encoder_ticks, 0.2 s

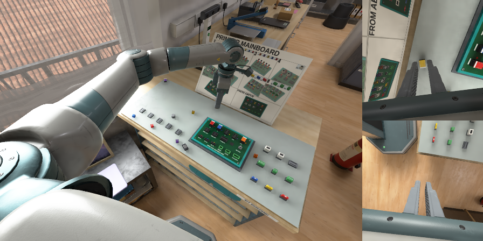R joints 109 74 -83 144 -66 101 -9, 343 -340 1087, 0 0 -100, 99 -16 0, 13. L joints 77 23 -79 79 -103 93 -22, 693 119 884, 0 1 -100, -97 -24 0, 23. Torso joints 706. Base. Camera 124 32 1425, 56 28 -78, 45 -90 0
3289,2889,1105,3681,1295,3193,1948,13,2922,2305,1149,2944,873,3111,1801,23,706,0,0,2048

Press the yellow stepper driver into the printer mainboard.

3289,2889,1105,3681,1295,3193,1948,13,2913,2303,1145,2938,865,3101,1798,23,706,0,0,2048
